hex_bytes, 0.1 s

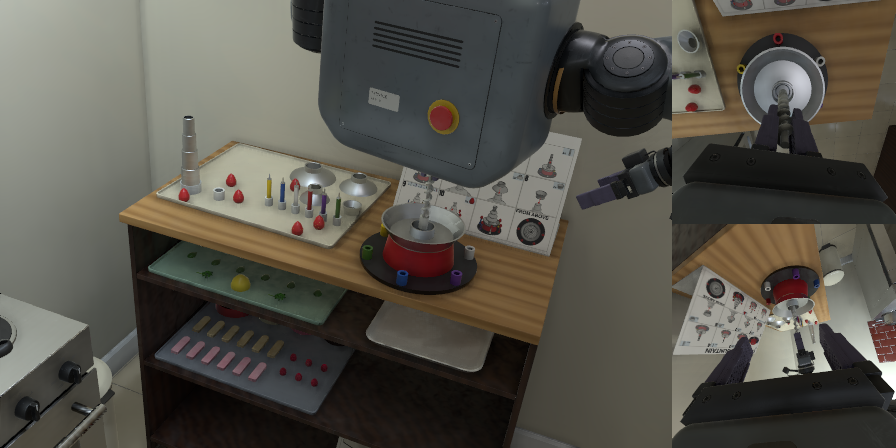R 542 551 1178, -58 64 50, -65 0 -76, 94. L 259 624 1383, 5 100 8, 77 1 -63, 20. Base. Camera 861, 4 49 87, 100 -7 0

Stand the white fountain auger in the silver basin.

8008008008008008000007FE7FF828800800800FFF800800800
